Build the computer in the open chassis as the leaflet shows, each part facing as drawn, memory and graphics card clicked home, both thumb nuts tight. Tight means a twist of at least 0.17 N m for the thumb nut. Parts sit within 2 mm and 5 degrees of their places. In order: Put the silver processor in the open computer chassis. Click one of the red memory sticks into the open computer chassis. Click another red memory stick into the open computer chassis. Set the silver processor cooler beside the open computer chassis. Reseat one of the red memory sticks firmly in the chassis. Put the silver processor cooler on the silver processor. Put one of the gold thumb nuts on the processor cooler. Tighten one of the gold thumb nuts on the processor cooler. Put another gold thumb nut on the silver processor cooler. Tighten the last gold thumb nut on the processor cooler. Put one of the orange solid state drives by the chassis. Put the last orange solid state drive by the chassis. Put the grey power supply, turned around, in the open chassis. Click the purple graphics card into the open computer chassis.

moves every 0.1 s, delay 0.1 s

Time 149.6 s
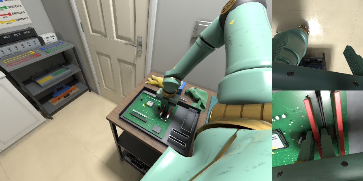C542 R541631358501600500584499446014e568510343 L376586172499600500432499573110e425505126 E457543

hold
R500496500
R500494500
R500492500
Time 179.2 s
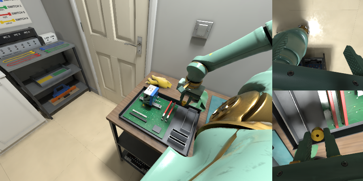C542 R561613354500600500419500559024e598505320 L376586172499600500432499573110e425505126 E457543

R484501503500481500500
R484501504500481500500
R485501503500481500500
R485500503500481501500
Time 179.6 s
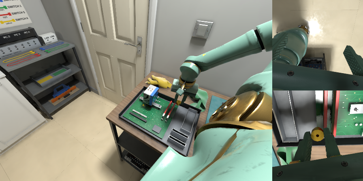C542 R555614355500600500406500534024e597509323 L376586172499600500432499573110e425505126 E457543

R484500502500481501500
R484500503500481500500
R485500503500481500500
R485500503500481500500
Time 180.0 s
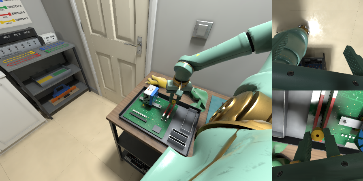C542 R549614356499600500400499507024e596513326 L376586172499600500432499573110e425505126 E457543

R485500502500481500500
R485500503500481500500
R484500504500481500500
R485502504500481500500
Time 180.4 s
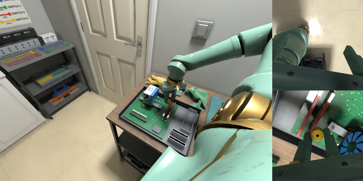C542 R543614358500600500402500479024e595518329 L376586172499600500432499573110e425505126 E457543

R486504504501481500500
R487508504501481500500
R488511504500481500500
R491511503500486500500
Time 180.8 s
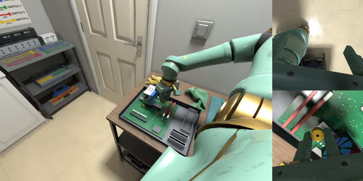C542 R537616359500600500412500452024e595528332 L376586172499600500432499573110e425505126 E457543

R495509502500491500500e503533496
R497506501500494500500e500516499 Le501501499
R497502501
hold
